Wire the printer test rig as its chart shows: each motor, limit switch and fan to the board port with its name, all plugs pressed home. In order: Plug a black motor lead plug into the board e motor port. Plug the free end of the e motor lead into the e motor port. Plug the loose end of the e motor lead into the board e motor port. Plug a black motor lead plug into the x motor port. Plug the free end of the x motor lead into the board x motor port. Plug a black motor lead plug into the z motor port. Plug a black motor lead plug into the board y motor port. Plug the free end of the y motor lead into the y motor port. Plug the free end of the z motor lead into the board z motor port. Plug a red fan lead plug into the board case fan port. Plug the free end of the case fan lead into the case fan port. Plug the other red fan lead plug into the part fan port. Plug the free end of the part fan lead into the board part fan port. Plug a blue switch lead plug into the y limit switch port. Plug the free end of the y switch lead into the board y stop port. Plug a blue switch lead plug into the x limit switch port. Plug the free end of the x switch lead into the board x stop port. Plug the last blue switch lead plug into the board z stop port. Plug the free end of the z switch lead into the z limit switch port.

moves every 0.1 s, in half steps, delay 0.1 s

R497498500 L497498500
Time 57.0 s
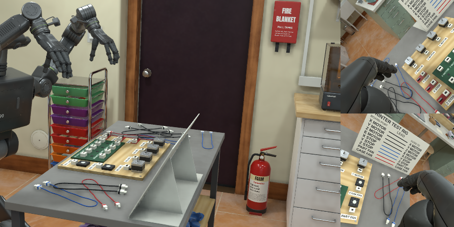C514 R401568650500600500586500450096t515488623i521606624m504606625r487607622l472604602e326565627 L426569747500600500414500550096t515512623i521394624m504394625r487393622l472396602e377549828

R494490500 L496490501
R491472503499500499500e494480506 L491474503499500499500e487476501
R490452504e493462510 L491454503e482454501
R493442504e490450513 L491444503e483440500
R497452500e494452511 L497450500e490442496
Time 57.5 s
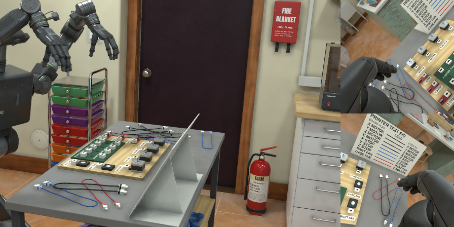C514 R401563651500600499586499450096t515488623i521606624m504606625r487607622l472604602e325560628 L426564747501600499414501550096t515512623i521394624m504394625r487393622l472396602e375545828

R503464497e494458508 L501460496e493446496
R506482494501500501500e496472501 L506478494501500501500e499460499
R506496494 L504494496
L501502499
hold
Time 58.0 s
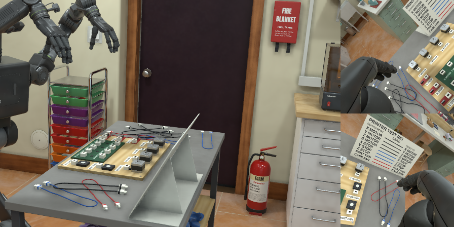C514 R401555650500600500586500450096t515488623i521606624m504606625r487607622l472604602e324552630 L426556747500600500414500551096t515512623i521394624m504394625r487393622l472396602e373533827

hold
hold
hold
Ri499500500m500495500r500499500
Ri497500500m500471496r500482501l500495503
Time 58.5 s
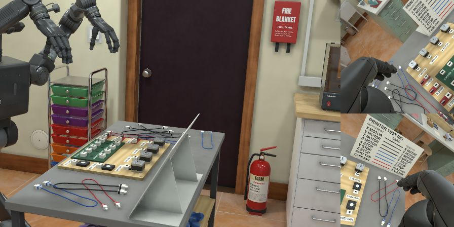C514 R401555650500600500586500450096t515488623i521606624m504606625r487607622l472604602e324552630 L426556747500600500414500550096t515512623i521394624m504394625r487393622l472396602e374534827

Ri495500500m501446477r501452490l503467506
Ri495500500m502446460r502437461l507440489
Rm502467455r502454449l507441461
Rm501489470r502480458l503468454
Rm500499488r501497482l501493468
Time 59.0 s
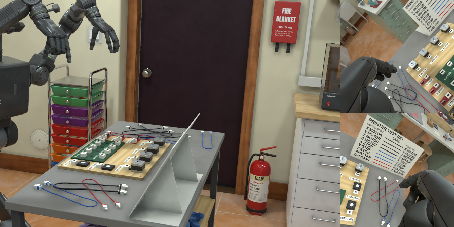C514 R401555650500600500586500450072t515488623i515605624m506545582r489541580l478539582e324552630 L426556747500600500414500550096t515512623i521394624m504394625r487393622l472396602e374534827

Rm500499496l501501490
Rr500500495l500501495
Rl500500497 B502500501
Rl500500498 B511501506
B525503515
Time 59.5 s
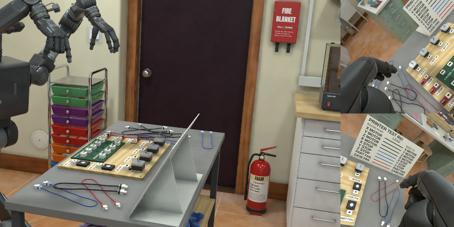C514 R402555650500600500587500450072t515488623i515605624m506543575r490540566l478539560e324552630 L426556747500600500414500550096t515512623i521394624m504394625r487393622l472396602e374534827

B539506524
B547507528
B551508530
R500498500 B547507528
B537506523
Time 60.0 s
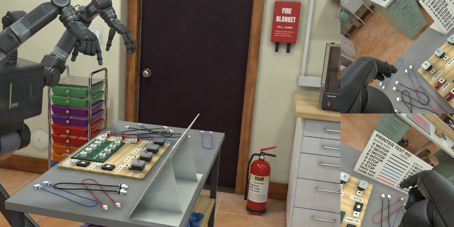C514 R431556651499600500591501458072t515488623i515605624m506543575r490540566l479539560e352552625 L447557750500600500409500542096t515512623i521394624m504394625r487393622l472396602e385533825

B523503514
hold
hold
hold
hold
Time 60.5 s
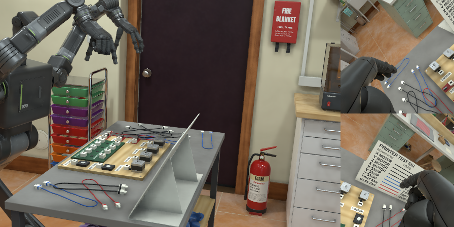C514 R439554653500600499592500461072t515488623i515605624m506543575r490540566l479539560e366551622 L452556752500600500408501539096t515512623i521394624m504394625r487393622l472396602e390534826

hold
hold
hold
hold
hold
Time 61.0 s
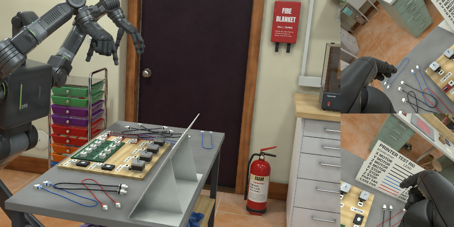C514 R441555653500600500592500461072t515488623i515605624m506543575r490540566l479539560e367552623 L453556752500600500408500539096t515512623i521394624m504394625r487393622l472396602e391534825

hold
hold
hold
hold
hold
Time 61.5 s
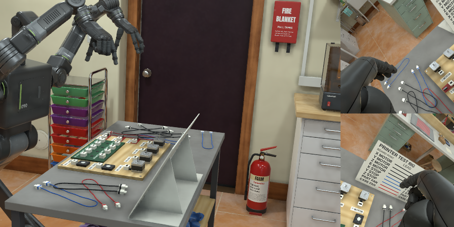C514 R441555653500600500592500461072t515488623i515605624m506543575r490540566l479539560e366552623 L453556752500600500408500539096t515512623i521394624m504394625r487393622l472396602e391534825

hold
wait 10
R489516489t500505502i500490502e483504483
R479538476t500510502i500484502e468512464
R467568454499506499500t500511501i500484501e453530443
R458586443497514497500t500512500i500488500
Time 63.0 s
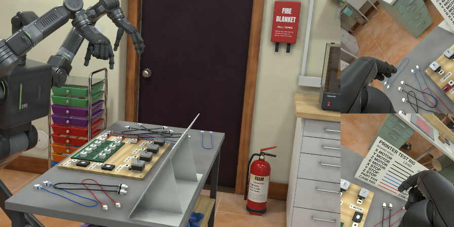C514 R438560650500600499592500461059t515494625i515593626m506543575r490540566l479539560e363553619 L453556752500600500408500539096t515512623i521394624m504394625r487393622l472396602e391534825

R457590444496536493500t500510500i500489500
R461578454492556489500t500511500i500488500e462516470
R467566463490568484500t500512500i500488500e465482492
R469560468490572484500t500510500i500488500e470462507
R471556470495572483500t500510500i500493500e478454518
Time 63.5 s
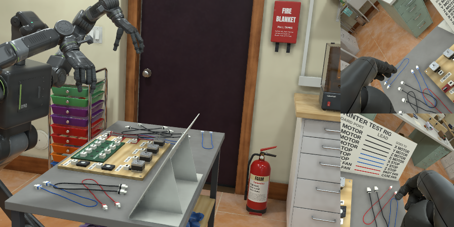C514 R429581637508599492568489428033t515511625i515575626m506543574r490540566l479539560e352558609 L453556752500600500408500539096t515512623i521394624m504394625r487393622l472396602e391534825

R472554468496574482500t500509500i500494500e490452527
R472554468499576482500t500509500i500496500e499452534
R475550471500574480500t500501499i500495499e508452540
R475550474503576480500t501514497i502483496m500500498r500501498l500501498e515460538
R475548474505576479500t500504500i500499500m500501500r500501500l501500500e521470539
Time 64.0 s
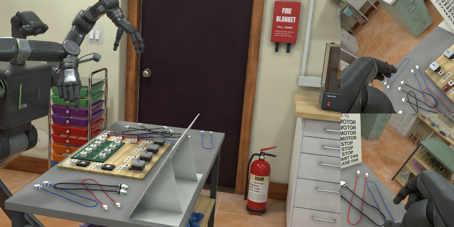C514 R423595629515597482508481402018t515522624i516566625m506543574r490540566l479539560e349547615 L453556752500600500408500539096t515512623i521394624m504394625r487393622l472396602e391533825

R478546474507576479500i499503501e525488526
R481542474507574479500t499498501m500500501r500500501l500500501
R481542474510574479500
R479542473510576479500
R479540473513576479500
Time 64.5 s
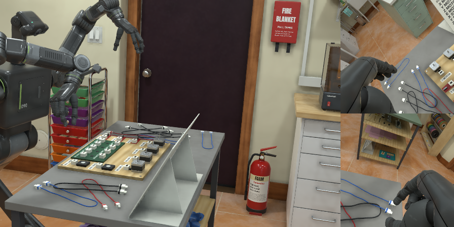C514 R418607623520595477444492418013t515527624i515566626m506544574r490540566l479539560e355545620 L453556752500600500408500539096t515512623i521394624m504394625r487393622l472396602e391533825

R481538477513574479500
R482536478516574479500e502524482
R483534480516574479500e496522482
R483532480517576480500e489524477
R485532481519574482500
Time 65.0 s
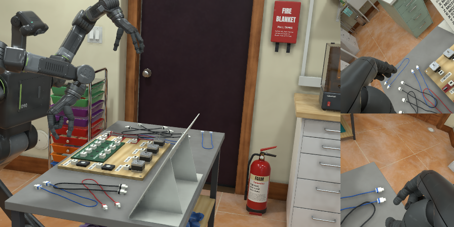C514 R414616617522594475406514470013t515527624i515566626m506544574r490540566l478539560e357552616 L453556752500600500408500539096t515512623i521394624m504394625r487393622l472396602e391533825

R485528481519574482500
R485528481519574482500
R486526483520576483500
R488524484521574485500
R489522483521574488500
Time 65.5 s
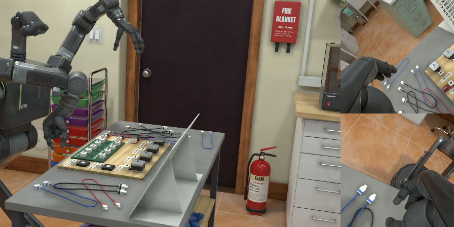C514 R410624612520595477411527537013t515527624i515566626m506544574r490540566l478539560e352560608 L453556752500600500408500539096t515512623i521394624m504394625r487393622l472396602e391534825

R490522484520574489500
R490522484521576490500
R489522486521576490500e448544467
R490520487521576493500e448546469
R492520486521576496500
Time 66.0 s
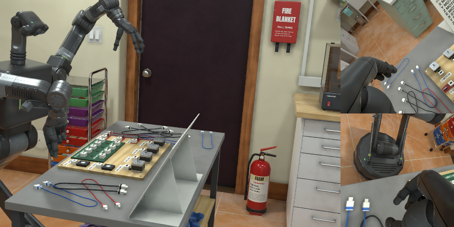C514 R408630609515597483457522588013t515527624i515566626m506544574r490540566l478539560e341568600 L453556752500600500408500539096t515512623i521394624m504394625r487393622l472396602e391534825

R493520487520574500500
R493520487518576502500e448540481
R493522487518578505500
R493522487518576505500
R495524489517566506500
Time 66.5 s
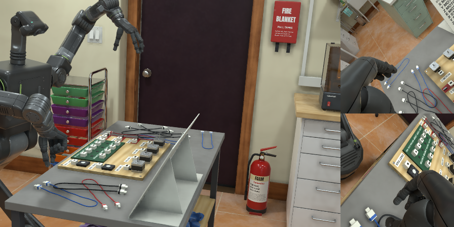C514 R406636605505600493523505597013t515527624i515566626m506544574r490540566l478539560e328578595 L453556752500600500408500539096t515512623i521394624m504394625r487393622l472396602e391533825

R494526491513554507500
R496528496507532504500
R496528499501512501500
R497518500
hold
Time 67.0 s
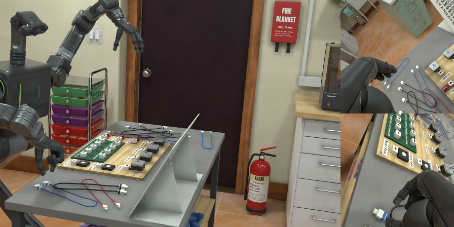C514 R404643604500600500552500585013t515527624i515566626m506544574r490540566l478539560e321583594 L453556752500600500408500539096t515512623i521394624m504394625r487393622l472396602e391533825

hold
R500498500500500500500
hold
hold
R500510503
R500524503
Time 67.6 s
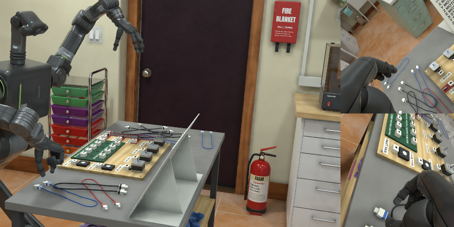C514 R405644604500600500552500585013t515527624i515566626m506544574r490540566l478539560e321583594 L453556752500600500408500539096t515512623i521394624m504394625r487393622l472396602e391533825

R500538503
R500540503
R500532503499502499500
R500520503t500503500i500497500
R499508501t500505500i500494500
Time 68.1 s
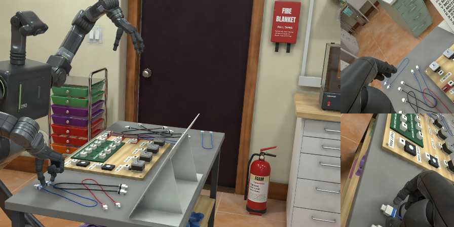C514 R405652604500600500552500585013t515527624i515566626m506544574r490540566l478539560e322586594 L453556752500600500408500539096t515512623i521394624m504394625r487393622l472396602e391533825

hold
Rt500504500i501493500
R499504499t500504500i501492499
Ri501492499
Rt500504500i501492499
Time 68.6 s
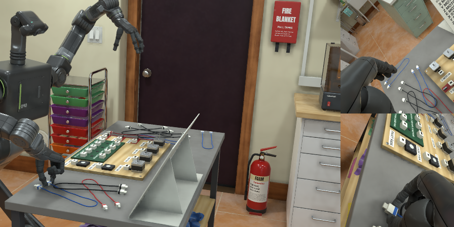C514 R405653604501600500553500585005t515532624i515561626m506543574r490540566l478539560e321586594 L453556752500600500408500539096t515512623i521394624m504394625r487393622l472396602e391533825

Rt500503499i501494498
Rt501508497i502490496m500500498r500500498l501500498
Rt501511496i502486495m500500497r500500497
Rt501512496i502488496l501500497
Rm500500497r500500497
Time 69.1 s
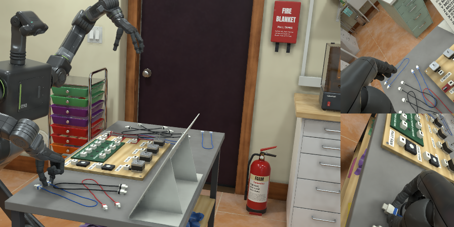C514 R405653604501600500553500585003t515533624i516558626m506544573r490540564l479539558e321586594 L453556752500600500408500539096t515512623i521394624m504394625r487393622l472396602e391533825

R499502499m500500497r500500497l501500497
R501490499500502500500m500500497
R509478497500508500500m500500497r500500497l500500498
R521472496500532500500m500500497l500500498
R534474495499556501500e483496500
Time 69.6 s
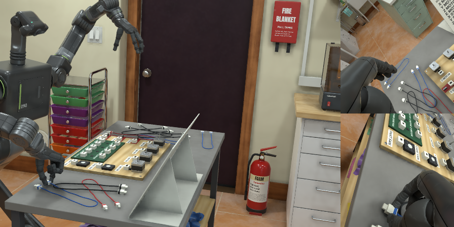C514 R405651604501600500555499584003t515533624i516558626m506544569r490540560l479539555e321586594 L453556752500600500408500539096t515512623i521394624m504394625r487393622l472396602e391533825

R541486494500570500500m500500497r500501497l500501498e486500500
R545494492500572500500
R541510494500566500500
R537520495500554500500m500501498r499501499l500501499
R523524498500532497500e510504499
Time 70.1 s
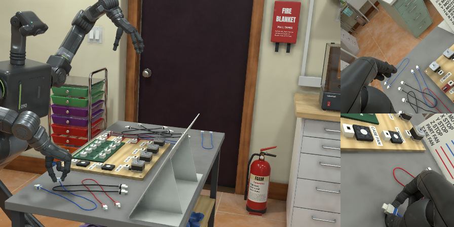C514 R415649602500600500591500542003t515533624i516558626m506544565r490541557l479540552e320584594 L452556752500600500408500539096t515512623i521394624m504394625r487393622l472396602e391533825

R511520500t501508498i501491497e506510497
R501512501500502500500t500503499i500497499m500499501r501500500e500510497
Rt500501500i500501500m500499501l500499501e503504497
Rt500499500i500502500
Rt500498500i500503500
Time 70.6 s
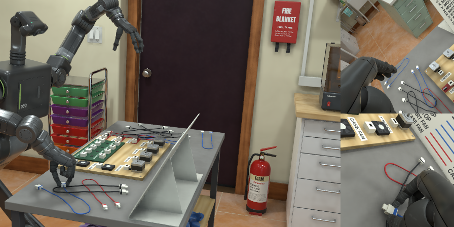C514 R419652602501600500596499529004t515533624i516558625m506544564r491541557l478541552e321585594 L452556752500600500408500539096t515512623i521394624m504394625r487393622l472396602e391534825

Rt500497500i499504500
Rt500493500i499510500m500500502r500499502l501500501
Rt500489501i499513501m500501504r499499502l501499504
Rt500487501i499514501m500500504r499499506
R497504500t500487501i499513501r499499504l500499502
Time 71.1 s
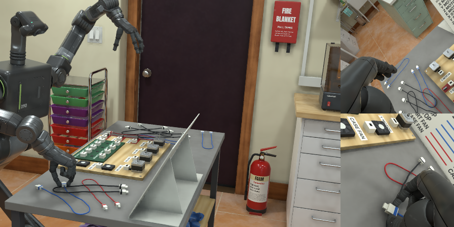C514 R419653601501600500596500529007t515531623i516563624m506544566r491541558l479540554e321585594 L452556752500600500408500539096t515512623i521394624m504394625r487393622l472396602e391534825

Rt500487502i499513501m500500502l500500502
Ri499510501m500500502r500500502l500500502
R497500500t500493502i499507501m500499505r500501504l500500504
R496490501t500501500i500497500m500499504r500501503l500500502
R496478501t501507499i501491499m500500499r500501499l501501499
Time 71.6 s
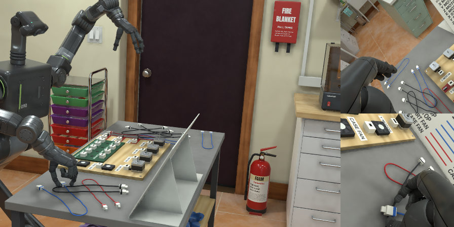C514 R419652602501600500596499529016t515527623i515571625m507544571r490540564l478539558e321585594 L453556752500600500408500539096t515512623i521394624m504394625r487393622l472396602e391534825

R499462501t501511498i502487498m500500497r500500497
R499454501t501509498m500500497r500500497l501501497
R499456501t499493501i499505501m500500502r500500502l500500502
R500466500r500500502l500500502
R500480500t499491502
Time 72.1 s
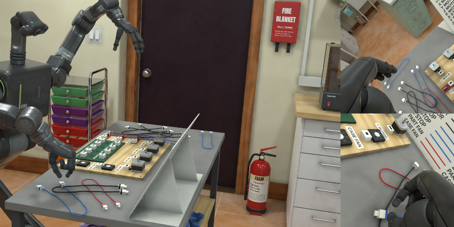C514 R418644601500600500596500529003t516534622i517561624m507543570r490541563l479540557e320583594 L453556752500600500408500539096t515512623i521394624m504394625r487393622l472396602e391534825

Rm500500502r500500502l500499501
hold
hold
R516498499500492494500
R534496498497482489500
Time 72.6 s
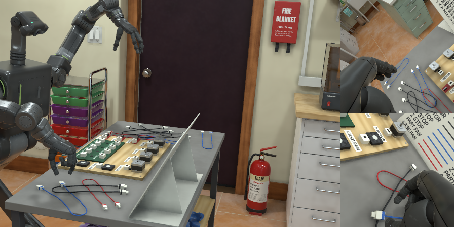C514 R418642601500600500595500530016t515525624i515569625m507543574r490541566l479539560e319583594 L453556752500600500408500539096t515512623i521394624m504394625r487393622l472396602e391534825

R558494494496468479500
R576492493492458472500
R585492490491454467500
R586492491488452464500
R581492491482450462500
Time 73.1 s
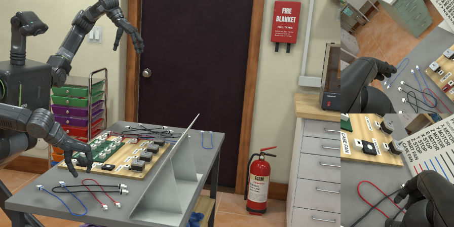C514 R436641599522598498579483558016t515525624i515569625m507543574r490541566l479539560e331586594 L453556752500600500408500539096t515512623i521394624m504394625r487393622l472396602e391534825

R574494493478450460500
R564496494475452460500
R555498494472452460500
R545502495467452460500
R535508496462454461500
